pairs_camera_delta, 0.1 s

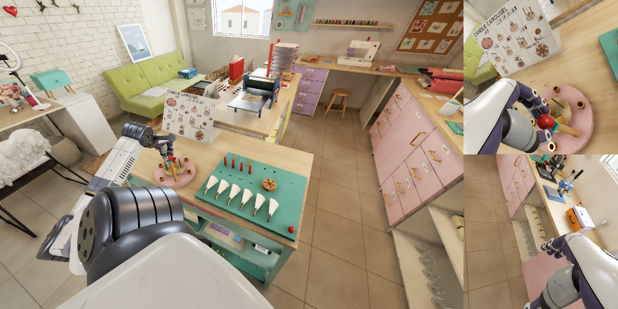R 446 150 275, 0 74 67, 93 -25 28, 96, tips 15 -12 123, 21 106 124, 4 106 125, -13 107 122, -28 104 102. L -288 8 764, 0 75 67, -7 67 -74, 20, tips 15 -28 125, 24 -64 126, 6 -64 126, -10 -41 65, -22 -39 59. Head 51 42. Camera 718, 0 -74 -67

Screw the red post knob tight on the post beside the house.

R: position x=+0 y=+0 z=+0 | L: position x=-1 y=+1 z=+1 rotation rx=+0.0 ry=+10.4 rz=+9.4 grip=-17 thumb thumb_x=+1 thumb_y=-13 thumb_z=-4 index index_x=-1 index_y=+7 index_z=-3 middle middle_x=+0 middle_y=+6 middle_z=-3 ring ring_x=+0 ring_y=+0 ring_z=+0 little little_x=+1 little_y=+0 little_z=-1
